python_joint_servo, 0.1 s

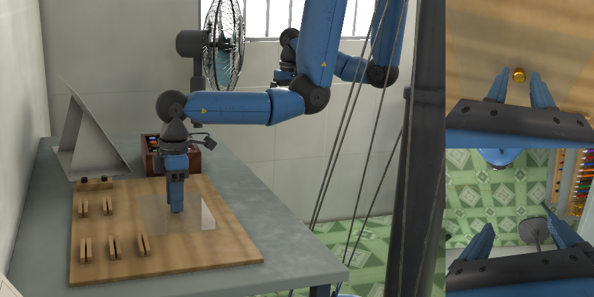R joints 0 -6 117 0 -111 33, 391 -216 130, 0 0 -100, 54 84 0, 94. L joints 50 0 94 0 -94 0, 306 487 37, 0 0 -100, -76 64 0, 39. Torso joints 775. Base. Camera -396 1317 496, 54 -79 -29, -82 -57 1
right.servo_j([0.003, -0.101, 2.039, 0.001, -1.935, 0.569])
right.gripper.move(0.094)
left.servo_j([0.876, -0.008, 1.645, -0.002, -1.639, -0.006])
left.gripper.move(0.039)
torso.move(0.775)
base.move(0.000, 0.000, 0.000)

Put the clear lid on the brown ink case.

left.servo_j([0.876, -0.009, 1.632, -0.002, -1.623, -0.005])
